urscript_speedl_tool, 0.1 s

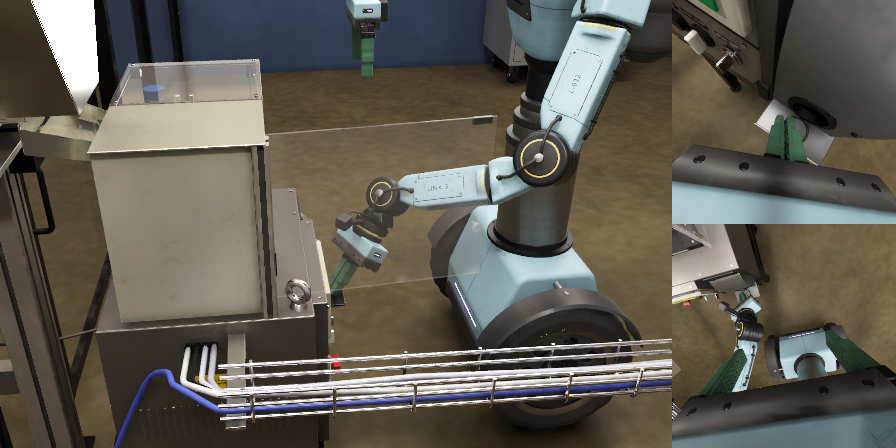R 48 381 1321, 0 100 0, -12 0 99, 110. L -6 779 1144, -50 82 -28, -49 0 87, 2. Camera 878, 0 49 87, 100 0 0

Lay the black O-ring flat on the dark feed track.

speedl(in_tool([0.000, 0.000, 0.000, 0.00, 0.00, 0.00]), a=5) # right
rq_move(0) # right
speedl(in_tool([0.011, -0.002, -0.023, 0.00, 0.00, 0.00]), a=5) # left
rq_move(255) # left
